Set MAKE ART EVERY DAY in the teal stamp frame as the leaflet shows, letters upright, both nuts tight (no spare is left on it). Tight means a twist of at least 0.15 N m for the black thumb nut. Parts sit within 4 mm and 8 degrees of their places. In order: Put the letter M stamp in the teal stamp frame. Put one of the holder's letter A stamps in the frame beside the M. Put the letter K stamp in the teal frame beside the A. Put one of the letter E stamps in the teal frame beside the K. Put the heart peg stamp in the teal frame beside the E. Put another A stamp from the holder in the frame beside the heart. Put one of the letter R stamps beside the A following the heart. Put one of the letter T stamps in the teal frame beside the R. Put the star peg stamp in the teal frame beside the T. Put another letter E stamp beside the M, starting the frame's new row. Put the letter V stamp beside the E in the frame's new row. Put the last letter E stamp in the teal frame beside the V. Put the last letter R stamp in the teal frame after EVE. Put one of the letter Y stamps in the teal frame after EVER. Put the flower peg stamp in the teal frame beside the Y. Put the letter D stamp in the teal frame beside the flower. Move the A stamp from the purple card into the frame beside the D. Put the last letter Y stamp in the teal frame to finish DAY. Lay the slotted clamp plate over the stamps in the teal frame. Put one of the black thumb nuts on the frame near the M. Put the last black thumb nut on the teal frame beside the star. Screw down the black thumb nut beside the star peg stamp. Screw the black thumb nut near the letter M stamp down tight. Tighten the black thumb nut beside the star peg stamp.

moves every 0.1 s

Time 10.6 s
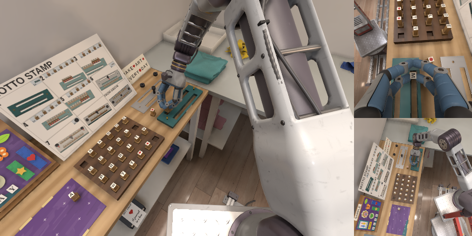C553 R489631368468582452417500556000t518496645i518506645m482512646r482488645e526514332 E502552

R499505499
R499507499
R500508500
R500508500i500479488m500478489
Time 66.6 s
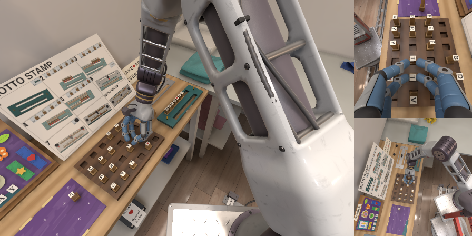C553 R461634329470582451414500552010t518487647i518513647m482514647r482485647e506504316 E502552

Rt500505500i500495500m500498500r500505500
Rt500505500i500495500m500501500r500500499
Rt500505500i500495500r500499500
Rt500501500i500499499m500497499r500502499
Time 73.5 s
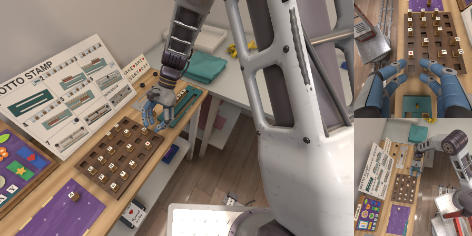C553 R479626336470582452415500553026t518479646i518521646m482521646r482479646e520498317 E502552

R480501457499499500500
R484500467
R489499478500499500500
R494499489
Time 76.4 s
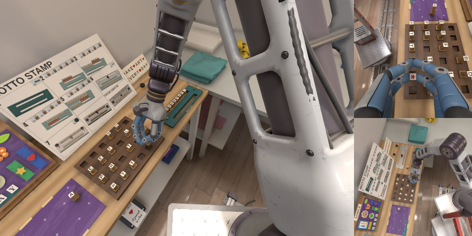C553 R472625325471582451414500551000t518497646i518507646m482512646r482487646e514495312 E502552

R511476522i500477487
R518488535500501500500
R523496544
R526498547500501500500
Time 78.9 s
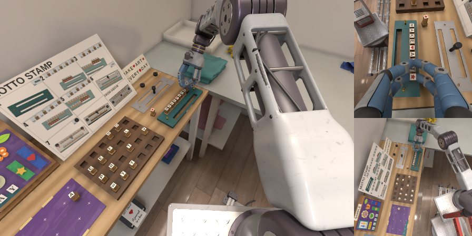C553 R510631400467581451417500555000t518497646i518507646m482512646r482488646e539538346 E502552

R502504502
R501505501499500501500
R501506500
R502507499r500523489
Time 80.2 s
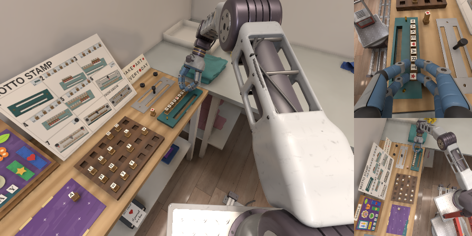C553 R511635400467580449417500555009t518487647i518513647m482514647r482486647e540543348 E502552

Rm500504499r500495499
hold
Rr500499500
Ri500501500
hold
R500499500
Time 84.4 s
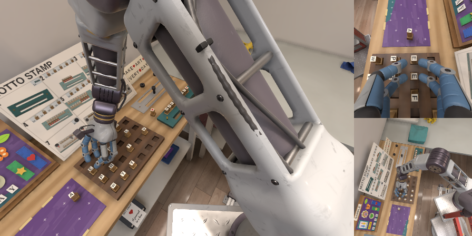C553 R433634308471582451414500551020t518482647i518518647m482519646r482481646e490503302 E502552

R500506500t500505500i500494500m500496500r500504500
R500502500t500505500i500494500m500496500r500504500
Rt500505500i500494500m500496500r500504500
Rt500505499i500494499m500496500r500504500
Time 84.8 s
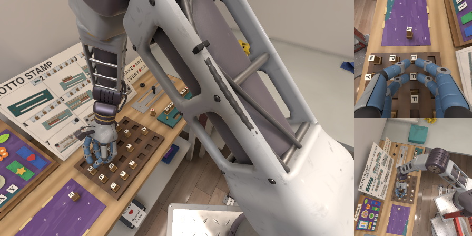C553 R433634308471582451414500551007t518489647i518511647m482515646r482485646e489504303 E502552

Rt500505499i500494499m500496500r500504500
Rt500505500i500494500m500498500r500505500
Rm500501500r500499500
Rt500504500
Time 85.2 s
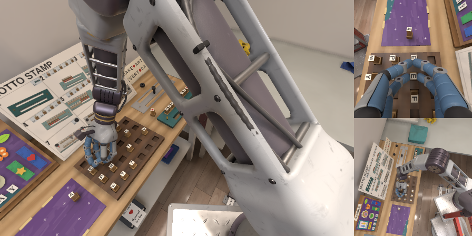C553 R433634308471582451414500551000t518493647i518507647m482515647r482486647e489504303 E502552

Rt500503498i500494497m500492497r500507497
Rt500508495i500486492m500483493r500517493
Rt500515491i500476486m500474488r500526488
R500499500t500516491i500476486m500474487r500526487
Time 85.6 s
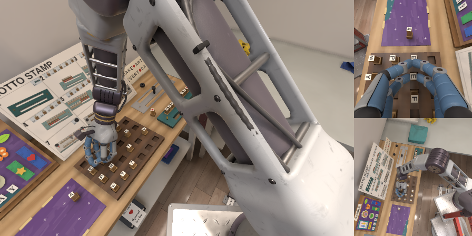C553 R433634308471582451414500551000t518494646i518505646m482513646r482488646e489504303 E502552

R499491500t500516492m500474488
R499481501
R503470503
R509466507
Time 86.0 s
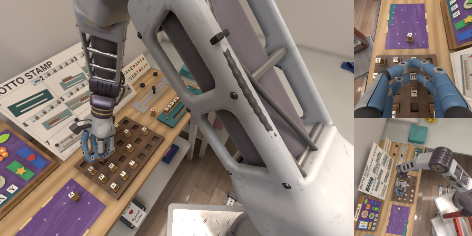C553 R434625309471582451414500551000t518494646i518505646m482512646r482488646e492500301 E502552

R518473515500501500500
R527485524
R536494530499501500500
R541499533
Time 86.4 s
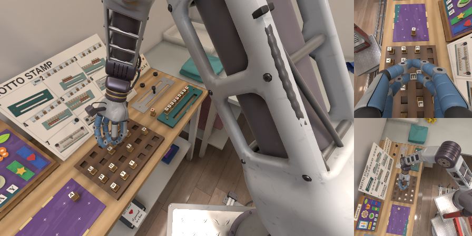C553 R446619319470582451415500553000t518494646i518505646m482512646r482488646e501495303 E502552

R544502535
R545502535500501500500
R545502535
R544502535
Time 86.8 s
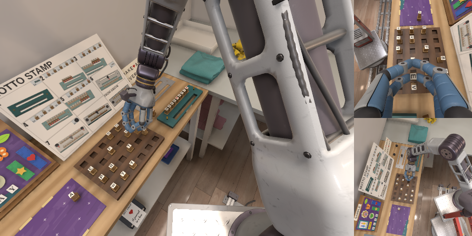C553 R465620334469581451416500554000t518494646i518505646m482512646r482488646e512496311 E502552

R543502534500501499500
R544501533
R544501534
R544501535
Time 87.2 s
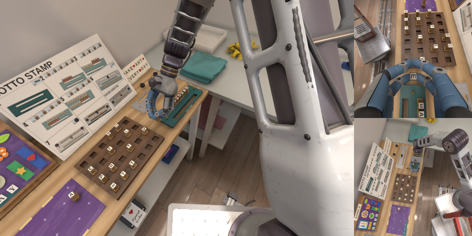C553 R483621349469582452416500554000t518494646i518505646m482512646r482488646e522498319 E502552

R541502534501501500500
R538504530
R529512522
R519519515
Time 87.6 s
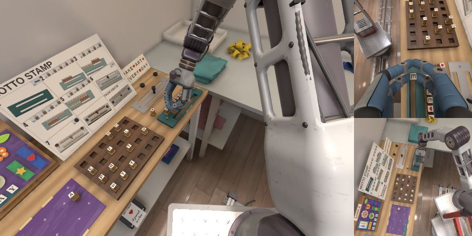C553 R497624360468582452417500555000t518494646i518505646m482512646r482488646e531503326 E502552

R508522507500501499500
R502518502
R500511500
hold
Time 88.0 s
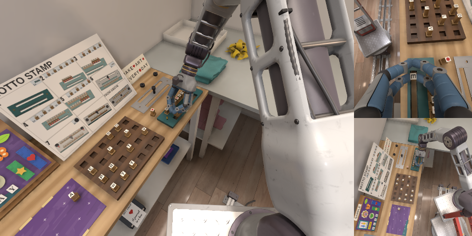C553 R499630361468582452417500556000t518494646i518505646m482512646r482488646e531508330 E502552

hold
hold
R498502498499500500500
R496504497498501501500
R497505498
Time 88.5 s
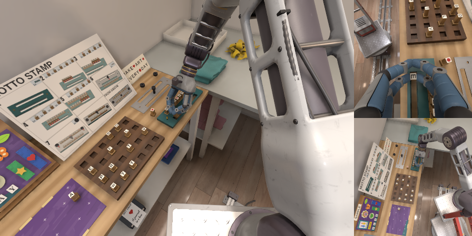C553 R498631360467581452417501556000t518494646i518505646m482512646r482488646e531509330 E502552

R499506498
R499507498
R499508499t500515492i500477487r500525488
R499507500t500510495i500484491m500480491r500520492
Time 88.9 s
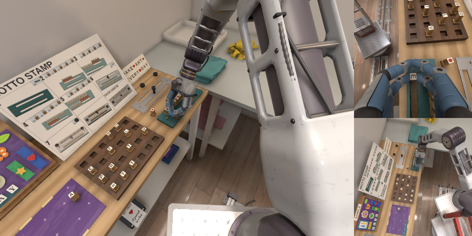C553 R497633360467581451418500557000t518494646i518505646m482512646r482488646e531510331 E502552

R499507499t500501499i500497497m500491497r500509497
Rt500495501i500506501m500498500r500501500
Rt500495501i500506501m500499500r500501500
Ri500505501
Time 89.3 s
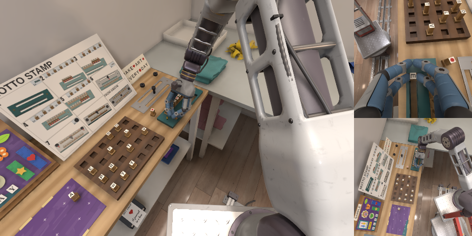C553 R497635360467581451418500557002t518491646i518508646m482513647r482486647e531511332 E502552

hold
Rt500498500i500503500m500498499
Rt500495500i500505500m500502499r500499499
Rt500493500i500507500m500504499r500496499
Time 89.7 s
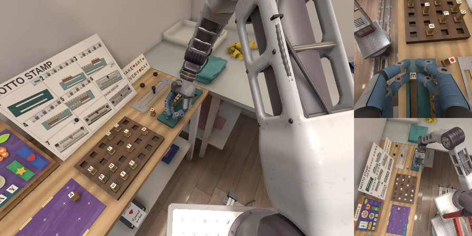C553 R497635359467581451418500557011t518486647i518513647m482515647r482486647e531511332 E502552

Rm500505499r500495499
hold
R500497500m500502500r500498500
R500492500t500498500i500502500m500502500r500498500
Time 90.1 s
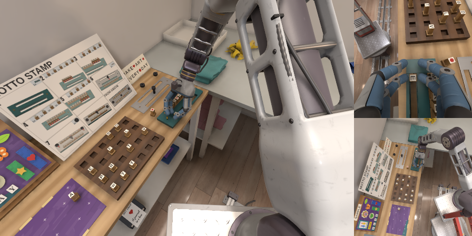C553 R497634359467581451418500557020t518482647i518518647m482519646r482482646e531511331 E502552

R500483499t500497500i500503500m500503500r500497500
R499476498
R492476495
R484482490500499499500
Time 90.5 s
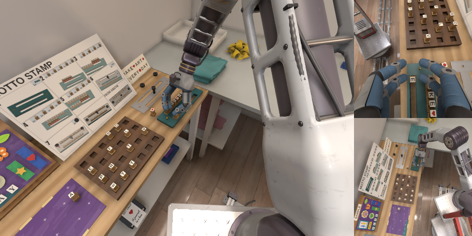C553 R495625358467581452418500557026t518479647i518521647m482521646r482479646e531505327 E502552

R474491483500498499500
R466498478500498500500
R461502475500498500500
R461503475501498500500
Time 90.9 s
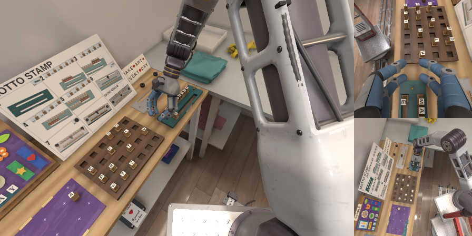C553 R481624349469582451416501554026t518479647i518521647m482521646r482479646e523502322 E502552

R463504476501498500500
R467505479501498501500
R474503484500498501500
R483501489
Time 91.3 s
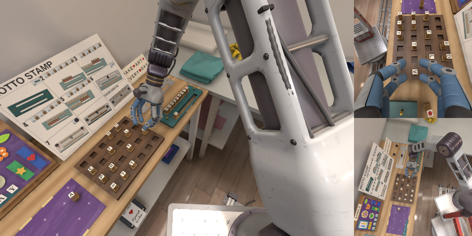C553 R468626341471582451414500551026t518479647i518521647m482521646r482479646e514501318 E502552

R491500495
hold
hold
hold
R500506499
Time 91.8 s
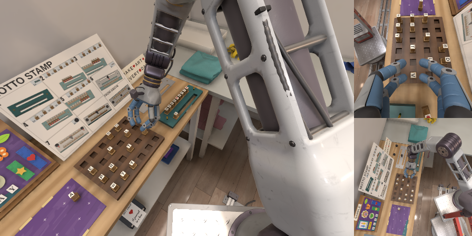C553 R467626340470582451414500552026t518479647i518521647m482521646r482479646e513501318 E502552

R500512499
R500516499
R501516499t500502500i500498500m500499500r500501500
R500515498t500505500i500495500m500496500r500504500
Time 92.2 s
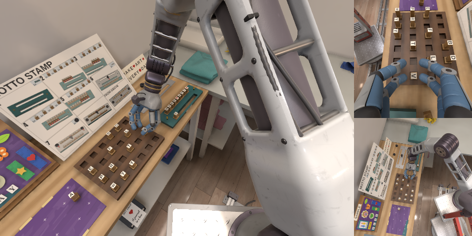C553 R467633339470582450414500551024t518480647i518520647m482521646r482479646e511505320 E502552

R500512499t500505500i500495500
R499507500t500505500i500495500m500496500r500504500
Rt500505500i500495500m500496500r500504500
Rt500505500i500495500m500496500r500504500
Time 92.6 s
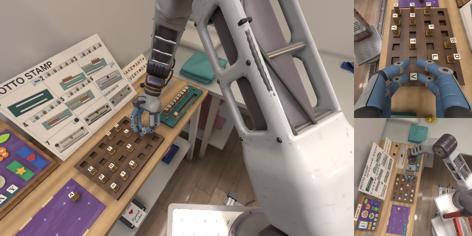C553 R467635339470582451414500551012t518487647i518514647m482516646r482484646e510507321 E502552

Rt500505500i500495500m500496500r500504500
Rt500505500i500495500m500496500r500504500
Rt500505500i500495500m500496500r500504500
Rt500505500i500494500m500501500r500499500
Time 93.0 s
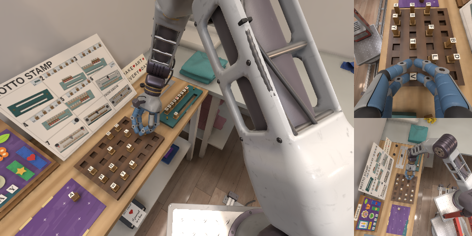C553 R467635339470582451414500551000t518493647i518509647m482514647r482486647e510507321 E502552

Rt500501499i500499499m500498499r500501499
Rt500504498i500493497m500492497r500508497
Rt500509495i500486492m500483493r500517493
Rt500515492i500478488m500476489r500524489
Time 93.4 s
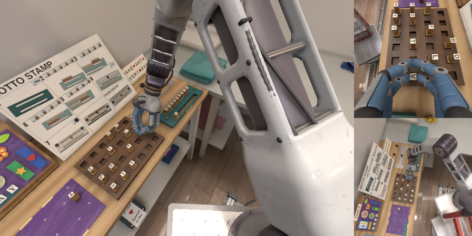C553 R467635339470582451414500551000t518495646i518506646m482513646r482488646e510507321 E502552

R500498500t500515492i500478487m500476488r500524488
R499488500i500479488
R499477500
R504469503
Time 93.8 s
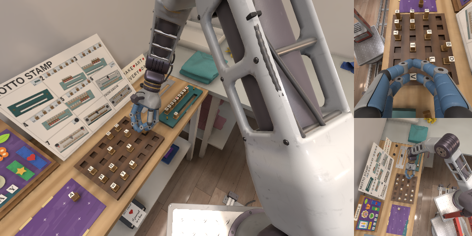C553 R467629339470582451414500552000t518495645i518505645m482512646r482488646e511504319 E502552

R511467507
R523475516500501500500
R533487524
R542496531500502500500
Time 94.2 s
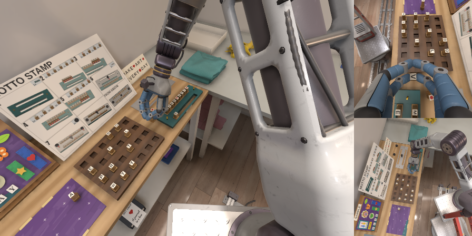C553 R477620347470582451415500553000t518495645i518505645m482512646r482488646e519499318 E502552

R544499534
R546501536500502499500
R545504534
R536511525500501500500
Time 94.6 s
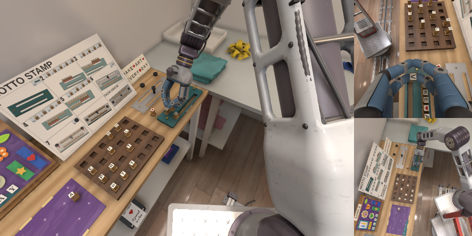C553 R496621361469582452416500555000t518495645i518505645m482512646r482488646e530502325 E502552

R523520515500501500500
R511523507
R503521504
R500513501
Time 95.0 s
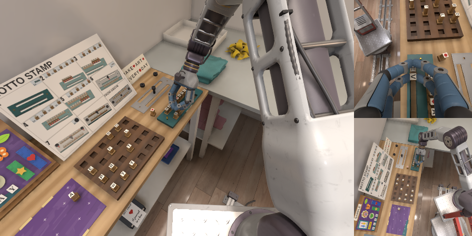C553 R500630364468582452417500555000t518495645i518505645m482512646r482488646e533509330 E502552

hold
hold
hold
R501504501499500500500
R502507501498501500500
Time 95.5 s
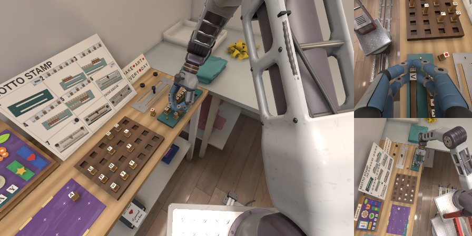C553 R500630364468582452417500555000t518495645i518505645m482512646r482488646e533510331 E502552

R502509501
R500507500
R499507500
R499507499
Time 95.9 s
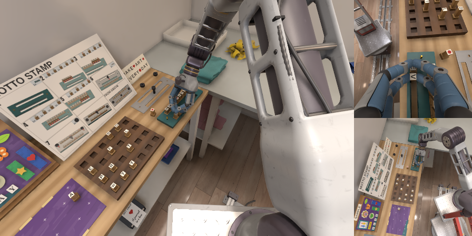C553 R501634364468581451417501556000t518495645i518505645m482512646r482488646e533512333 E502552

R499507499t500509495i500485492m500482492r500518492
R499505498t500500499i500497498m500491497r500509497
R499503498t500494501i500505501m500498500r500501500
Ri500506501m500499500r500501500
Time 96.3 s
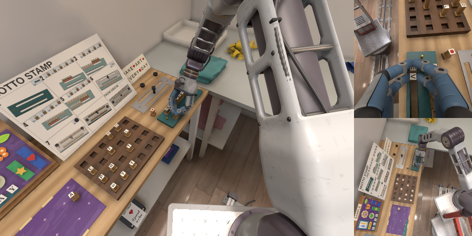C553 R500636364468581451417501556000t518493646i518506645m482513647r482487646e532514334 E502552

R500500500t500496501m500498500
Ri500503501
Rt500497500i500503500m500499499r500501500
Rt500494500i500506500m500502499r500497500
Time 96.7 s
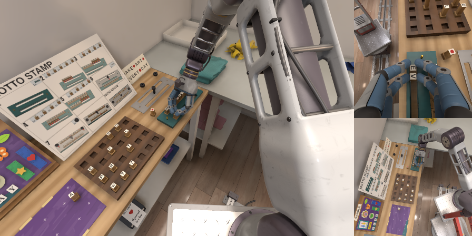C553 R500636364468581451417501556007t518488647i518511646m482514647r482486647e532514334 E502552

R500501500t500494500i500507500m500504499r500495500
Rm500505499
R500500501t500498500m500503500
R500496501i500501500r500499500
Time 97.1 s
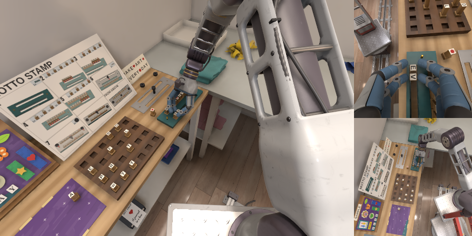C553 R500636364468581451417501556019t518482647i518518646m482518646r482482647e532514334 E502552

R500491501t500498500i500502500m500502501r500499500
R499481501t500497500i500503500m500503500r500497500
R498474500
R492474494
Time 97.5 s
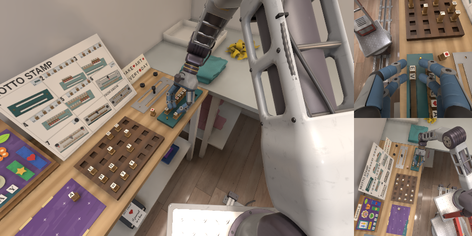C553 R500629364468581451417501556025t518480647i518520646m482520646r482480647e533509331 E502552

R485480487
R475489478500499500500
R466497471
R461502465500499500500
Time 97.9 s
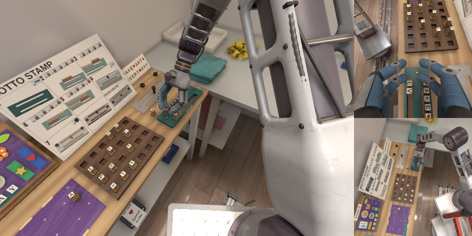C553 R490624356468581451417501555026t518479647i518521647m482521646r482479647e527503325 E502552

R460502463
R459501463500499500500
R457500464
R457500465
